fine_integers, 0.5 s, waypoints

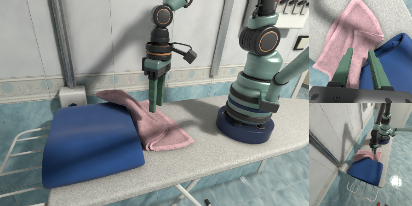R 252 185 991, 0 0 -100, 3 100 0, 34. Camera 69 610 1244, 36 -81 -47, -90 -43 5
25188,18498,99091,-510,-31378,41,3427

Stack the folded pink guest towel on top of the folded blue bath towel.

21974,18492,97322,-2848,-31221,102,3427
